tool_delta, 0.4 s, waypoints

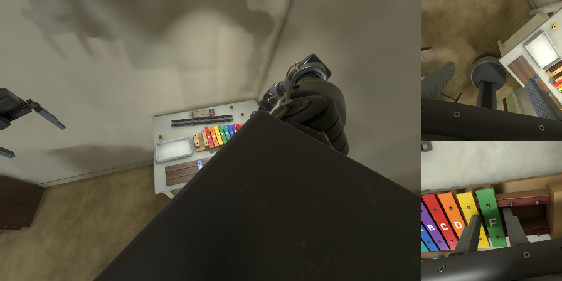R 290 759 603, -22 97 -6, 95 23 23, 36. L -473 315 209, 0 100 0, 66 0 75, 110. Base. Head -49 57. Camera 818, 0 84 54, 100 0 0

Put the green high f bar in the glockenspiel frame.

R498496485 L500500500 E501500
